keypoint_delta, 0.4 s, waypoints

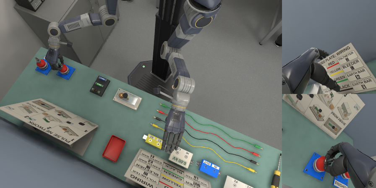R -521 1090 589, 0 100 0, -44 1 -90, 19, tips 15 30 124, 24 63 125, 6 64 125, -10 40 65, -21 39 58. L 95 858 114, -13 87 -48, 22 50 84, 96, tips 15 12 123, 21 -106 124, 4 -106 125, -13 -107 122, -28 -104 102. Base. Camera 1181, -2 94 34, 100 2 0

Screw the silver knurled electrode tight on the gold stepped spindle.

R501499500505500473494499525t502510497i499496499m500496498r500500497l501500497 L501500500t500500500m500500500 B500500500
